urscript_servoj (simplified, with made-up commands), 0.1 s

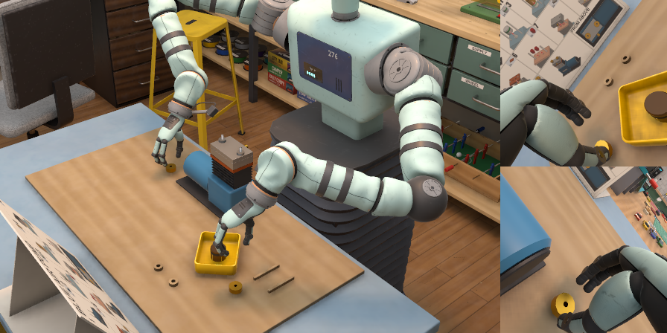R joints 105 70 -128 132 36 -56 125, 433 -214 853, 0 0 -100, 99 17 0, 38, tips 13 14 105, 17 65 105, 3 64 105. L joints 48 53 -34 108 71 -90 67, 550 212 904, -1 0 -100, -98 18 1, 38, tips 13 -14 104, 17 -65 105, 3 -65 105. Torso joints 228. Base. Camera 1161 1010 1767, -53 -65 -55, -78 63 1
right: servoj([1.8287, 1.2288, -2.2315, 2.3017, 0.6234, -0.9727, 2.1777])
right: rq_move(135)
right: set_thumb([0.013, 0.014, 0.105])
right: set_index([0.017, 0.065, 0.105])
right: set_middle([0.003, 0.064, 0.105])
left: servoj([0.8402, 0.9331, -0.6011, 1.8871, 1.2420, -1.5786, 1.1722])
left: rq_move(136)
left: set_thumb([0.013, -0.014, 0.104])
left: set_index([0.017, -0.065, 0.105])
left: set_middle([0.003, -0.065, 0.105])
set_torso([0.228])
set_base([0.000, 0.000, 0.0000])

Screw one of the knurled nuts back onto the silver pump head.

right: servoj([1.8269, 1.2288, -2.2314, 2.3017, 0.6217, -0.9726, 2.1782])
right: rq_move(134)
left: servoj([0.7890, 0.9221, -0.5889, 1.7756, 1.1739, -1.4313, 1.0184])
left: rq_move(135)
left: set_index([0.017, -0.065, 0.106])
left: set_middle([0.003, -0.064, 0.105])
set_base([0.000, 0.000, -0.0001])
